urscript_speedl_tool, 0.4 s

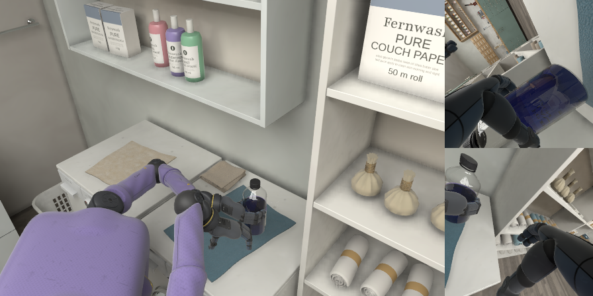R -20 811 700, 0 100 0, 100 0 5, 83, tips 17 -11 104, 26 92 107, 7 92 107. L 61 889 923, 84 19 52, -53 2 85, 71, tips 17 5 106, 26 -82 107, 7 -82 107. Camera 1062, -3 57 82, 100 5 0

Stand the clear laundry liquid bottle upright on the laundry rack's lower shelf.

speedl(in_tool([0.000, 0.001, 0.000, 0.00, 0.00, 0.00]), a=5) # right
rq_move(0) # right
set_thumb([0.000, 0.000, 0.000]) # right
set_index([0.000, 0.000, 0.000]) # right
set_middle([0.000, 0.000, 0.000]) # right
speedl(in_tool([0.001, 0.002, -0.012, 0.00, 0.00, 0.00]), a=5) # left
rq_move(78) # left
set_thumb([0.000, 0.000, 0.000]) # left
set_index([0.000, 0.000, 0.000]) # left
set_middle([0.000, 0.000, 0.000]) # left
